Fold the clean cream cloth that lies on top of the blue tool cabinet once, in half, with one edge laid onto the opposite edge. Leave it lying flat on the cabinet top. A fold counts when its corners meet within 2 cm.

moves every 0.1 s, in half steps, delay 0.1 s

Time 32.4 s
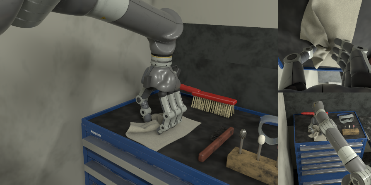C519 R515583428497600502573503432050t500462676i530535678m500536678r470536678e458492350

R504502496497500497500t500505500i500495500m500495500r500495500
R504502496496500496500t500509500i500492500m500495500r500495500
R504500496496500496500t500505500i500495500m500495500r500495500
R504500496497500497500t500505500i500495500m500492500
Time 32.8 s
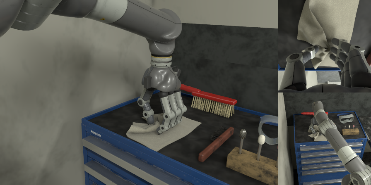C519 R516583427500600500573500432036t500470676i530528678m500529678r470529678e458493350

R506500494t500505500i500495500m500496500r500495500
R506500492499500499500t500505500i500495500m500495500r500495500
R506500494t500505500i500495500m500496500r500495500
R504500496499500499500t500509500i500495500m500492500r500492500
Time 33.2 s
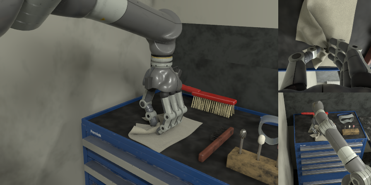C519 R518583426501600498573498432023t500475676i530521678m500522678r470522678e458493350

R506500494497500497500t500505500i500495500m500495500r500495500
R506500494t500505500i500495500m500495500r500495500
R504500496t500505500i500495500m500495500r500495500
R504500496t500505500i500495500m500495500r500495500
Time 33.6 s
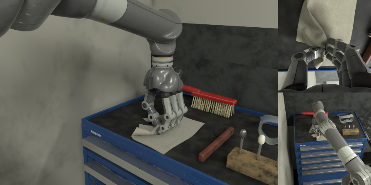C519 R519583425503600497573496432012t500481676i530516678m500516678r470516678e458494351

Rt500505500i500495500m500495500r500495500
Rt500506500i500495500m500494500r500495500
Rt500506500i500495500m500494500r500495500
Rt500506499i500495500m500493499r500495500
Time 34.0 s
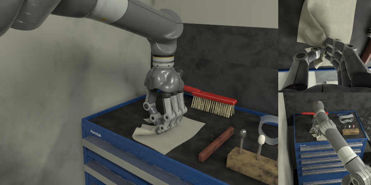C519 R519583425503600497573496432004t500485677i530511678m500513679r470510678e458493350

Rt500502499i500495500m500491498r500494500
Ri500494500m500496498r500494500
Rt500505498i500499499m500494497r500499499
Rt500509497i500498498m500493497r500498498
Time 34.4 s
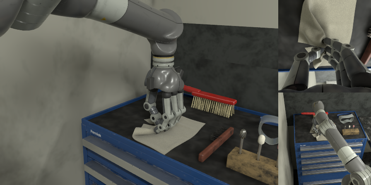C519 R519583424503600497573496432002t500486677i530505678m500511680r470504679e458493350

R500500500500498500500t500513496i500497498m500491497r500497498
R500496500503494503500t500512495
R501492499507492504500
R504484496510494510500m500488495
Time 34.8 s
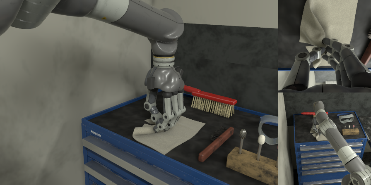C519 R519583425501600499575498434000t500490676i530502676m500513680r470502677e458493350

R507478493511498514500
R513474490514500517500
R516476487517500520500m500488496
R520482486515500518500
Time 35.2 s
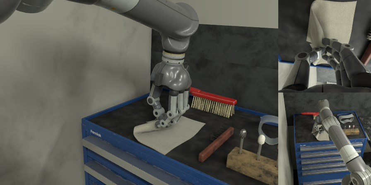C519 R521578423489599510575515436000t500490676i530502676m500513680r470501676e464485345

R524490485513500516500
R523498486507500510500
R518502487504500504500
R509502492
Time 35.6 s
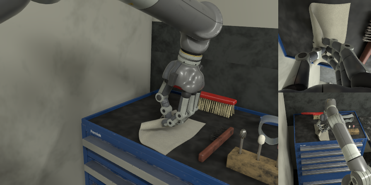C519 R526576420481597516574524437000t500490676i530502676m500514680r470501676e470484343

R503500497501500501500
hold
hold
hold
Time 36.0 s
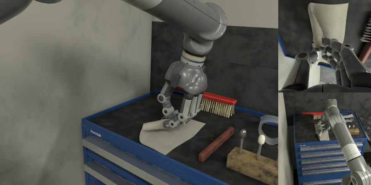C519 R527577420481597517574526438000t500490676i530502676m500514680r470501676e471484342

hold
R500508500497500497500
R500518500494500494500
R497522503492500491500
R496520504489500486500
R496514504487500484500
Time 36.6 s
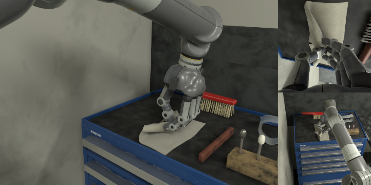C519 R527580420484598513575521437000t500490676i530502676m500514680r470501676e470486344

R496510504487500484500
R501506499486500483500t500506497i500503500m500491496r500503500
R504502496485500482500t500500499i500506501m500495497r500507501
R506498494489500486500t500491501i500515502m500503498r500515502
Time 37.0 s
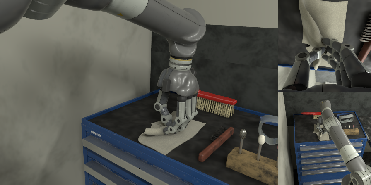C519 R526583420496600503576505436000t500490675i530502676m500514680r470502676e464490347

R503500494493500493500t500495501i500508502m500498498r500508502
R506498494496500496500t500487501i500513501m500508499r500512501
R506498494497500497500t500496500i500504500m500503500r500504500
R504498496499500496500t500489500i500511500m500510500r500511500
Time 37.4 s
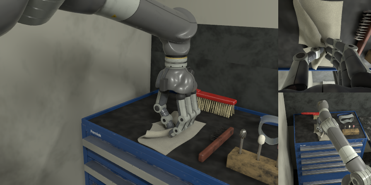C519 R528582419503600497576495435007t500484676i530514678m500514678r470514678e462491349

R504500496
R503500497499500499500t500494500i500506500
hold
hold
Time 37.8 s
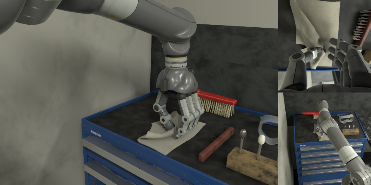C519 R529582418505600496576493436026t500474676i530524678m500523678r470524678e461491349

hold
R500502500503500503500
R501506499506500509500
R503508497
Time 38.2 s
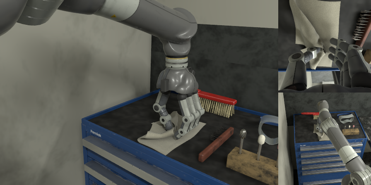C519 R529583418504600497576495435027t500474676i530524678m500524678r470525678e461491349

R501508499504500504500t500498500i500502500m500502500r500502500
R496506501
Rt500495500i500503500m500503500r500503500
R496504504t500493500i500504500m500504500r500504500
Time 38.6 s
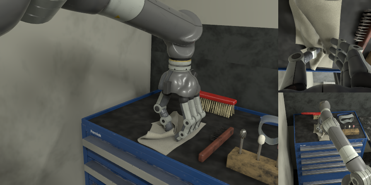C519 R529584418501600500576499435029t500474676i530526678m500526678r470526678e463491348

R494502506t500493500i500503500r500503500
R493502504t500490500i500505500m500505500r500505500
R494502503t500491500r500503500
R494502503t500489500i500505500m500505500r500505500
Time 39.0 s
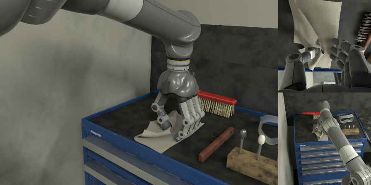C519 R528584419500600500576499435041t500466675i530530678m500530678r470531678e463491348

R496502504t500491500i500504500m500504500r500504500
R497502503
hold
Rt500498501
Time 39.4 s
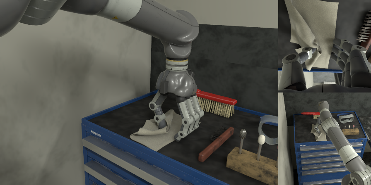C519 R527584420500600500576499435054t500458675i530535678m500535678r470535679e462491348

Rt500499501
Rt500501501
hold
R499500501t500502501
R496494501496502496500t500502500i500498500m500498500r500498500
R493488504492504491500t500506499i500495499m500495499r500495499
R493488510492504491500t500505500i500496500m500496500
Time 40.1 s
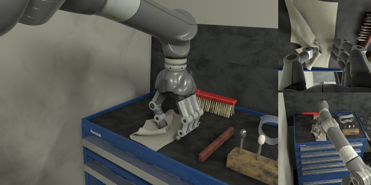C519 R527583420502600498576497435051t500460676i530534678m500534678r470535679e462491349

R497494514494504491500t500509500i500495500m500495500r500494500
R501500513496504496500t500505500i500496500m500495500
R500500511500504500500t500505500i500495500m500495500r500496500
R501504507506502506500t500505500i500495500m500495500r500495500
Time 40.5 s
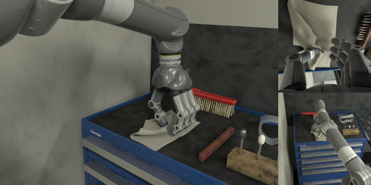C519 R526582423506600494573491432037t500467676i530528678m500527678r470528678e461496350

R500506503510500510500t500505500i500496500m500496500
R500508500513500513500t500505500i500497500r500497500
R501510499511500511500
R501512499507500507500t500508498i500495499m500495499r500495499
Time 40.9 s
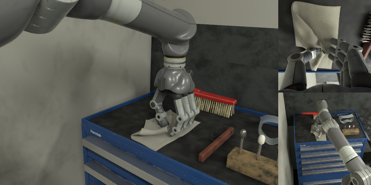C519 R526584423499600501573501432028t500472676i530524678m500524678r470524678e464494349

R500510500t500502500i500499500m500498500r500498500
R499510499t500505498i500497499m500497499r500497499
Rt500505499i500498500m500498500r500498500
R496510501t500503499i500499500m500499500r500499500
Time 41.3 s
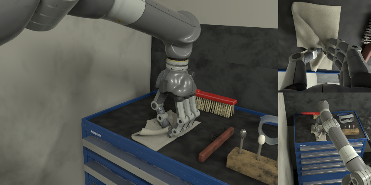C519 R526584423497600503573504432020t500477675i530521677m500520677r470521677e465493348

R494510503499500499500t500496501i500504501m500505501r500504501
R493508504t500490502i500509501m500510501r500510501
R493508507t500492502i500507501m500507501r500507501
R496510504t500489502i500509501m500510501r500510501
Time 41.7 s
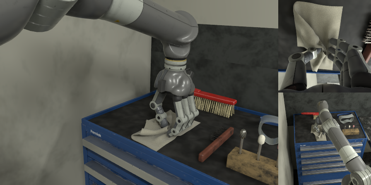C519 R525584424498600502573503432026t500475675i530524677m500524677r470524677e464494349

Rt500490501i500508501m500508501r500508501
Rt500490501i500508501m500508501r500508501
Rm500507501r500507501
hold
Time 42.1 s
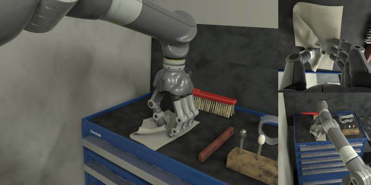C519 R524584425498600502573503432040t500466676i530530678m500530678r470530677e464494349

Rt500498500i500503501m500503501r500504501
Rt500507499i500497500m500497500r500497500
Rt500515496i500493499m500493499r500493499
Rt500520494i500490498m500490498r500490498
Rt500516495
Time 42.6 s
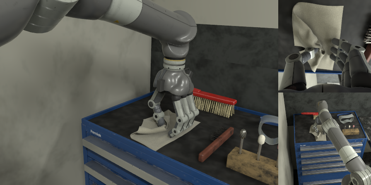C519 R525584424498600502573503432035t500470675i530528677m500528677r470529677e464494349

Rt500509498i500494499m500494499r500494499
Rt500501501i500498501m500498501r500498501
Rt500497503
Rt500495503i500501502m500501502r500501502
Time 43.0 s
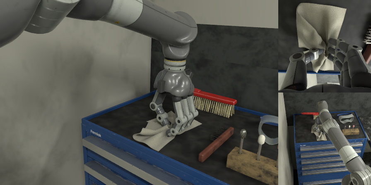C519 R525585424498600502573503432013t500484671i530520676m500520676r470520675e464494349

Rt500495503
hold
R497508500499500501500
Rt500497502r500501501
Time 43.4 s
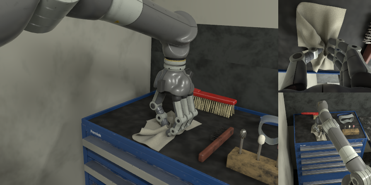C519 R525584424498600502573503432017t500480674i530520677m500520677r470520677e464494349

hold
R497506500t500497501
R497492500t500497501
R499476501
R500462500
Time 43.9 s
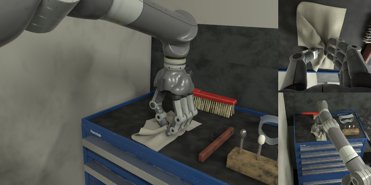C519 R525583424498600502573503432019t500478675i530520677m500520677r470521678e464494349

R499460499500496500500t500501500i500499500m500499500r500499500
R494472503500478497500t500507498i500496499m500496499r500496499
R490482507500458494500t500503501i500497501m500497501r500497501
R487482507499444493500t500503501i500497501m500497501r500496501
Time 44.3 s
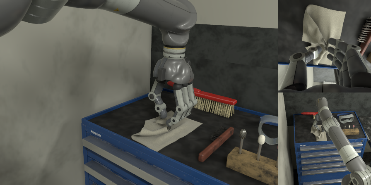C519 R524576425499600502581502441015t500480675i530519677m500519677r470519677e464491348

R484480507500436492500t500502502i500497501m500497501r500497501
R483478508503432492500t500504499i500497499m500498499r500497499
R483480508504432493500t500512496i500493498m500493498r500493498
R483480508504432493500t500501500i500499500m500499500r500499500
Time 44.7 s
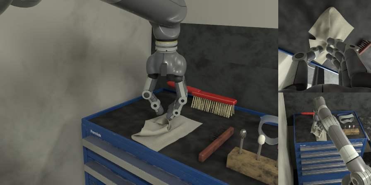C519 R521572427504600504599497486009t500483675i530515678m500515678r470516678e460485347

R482482510504432493500
R480484511506432494500r500502501
R480488511507432496500
R482488510507432496500
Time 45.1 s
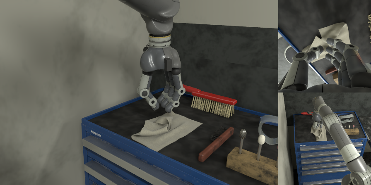C519 R517568429505599510592491538007t500484676i530514678m500514678r470515678e459477343

R480490511507432496500
R479492513507432499500
R479492513508432500500
R482494513510432501500
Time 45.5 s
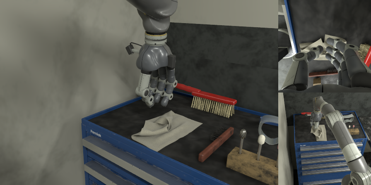C519 R512566432500598517561486578007t500484676i530514678m500515678r470515678e461472340

R480494511508432503500
R480494511506438503500
R483496511506444503500
R487498510506452503500
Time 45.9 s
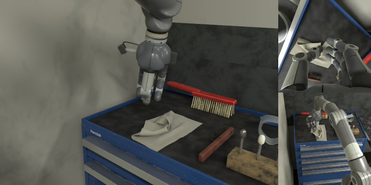C519 R507565435489597520516482597007t500484676i530514678m500515678r470515678e467472337

R490498507504462504500
R493498504503478503500
hold
hold
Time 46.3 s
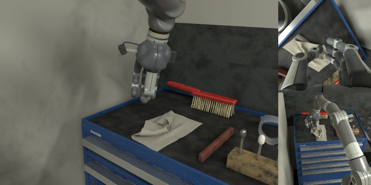C519 R505565436483597519493479598008t500484676i530514678m500515678r470515678e472476338

R500500500500506500500t500499500i500501500m500501500
R501504496499526499500t500490500i500509500m500509500r500509500
R503506492499550499500t500482500i500518500m500517500r500517500
R501508487499570496500t500483500i500517500m500517500r500517500e446462497
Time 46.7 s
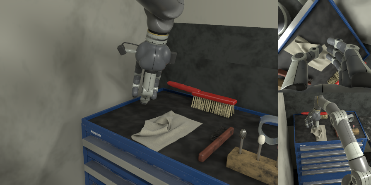C519 R506565436486597521507480598016t500479676i530519678m500519678r470519678e470475337

R503510489497580494500m500511500
R501512490496586496500
R504512490496586496500
R504512490496586496500
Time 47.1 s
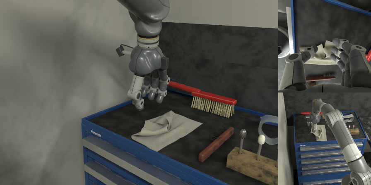C519 R507568433504598522568481571044t500465676i530533678m500533678r470533678e455468339

R501514493494586497500
R501516496493584499500
R501516499493584499500
R501516499493586499500
